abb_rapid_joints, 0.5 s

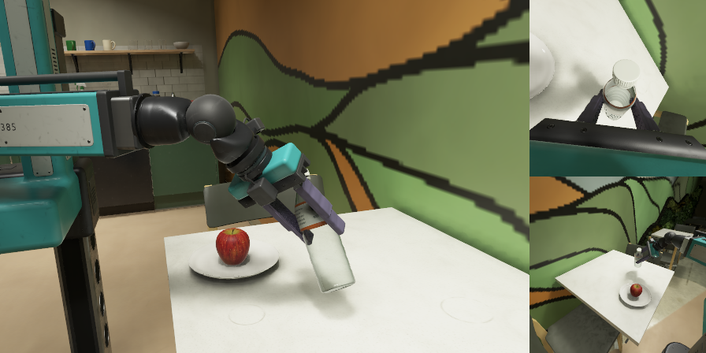R joints -63 90 14 24 -55 98, 284 654 867, -3 67 -75, 69 55 46, 57. Torso joints 547. Camera 883 392 1118, -94 26 -23, 27 96 -4
MoveAbsJ [-62.9,90.1,14.0,24.1,-54.8,98.3], vmax, fine, tool0;
g_MoveTo 56.7;
Set_torso [546.9];

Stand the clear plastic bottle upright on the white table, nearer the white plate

MoveAbsJ [-56.0,89.5,31.2,37.9,-69.0,99.1], vmax, fine, tool0;
g_MoveTo 53.5;
